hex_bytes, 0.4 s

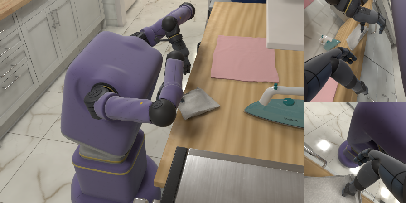R 34 836 1086, 41 90 -13, -86 43 28, 77, tips 17 -6 105, 26 86 106, 7 86 106. L 88 784 1287, 9 99 6, -47 -1 88, 75, tips 17 5 106, 26 -86 107, 7 -86 107. Camera 1730, -4 61 79, 100 6 0

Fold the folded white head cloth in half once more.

8088257EF8008008004187FC81380080080080080080080080080080080080080017D800800800800800800800800800
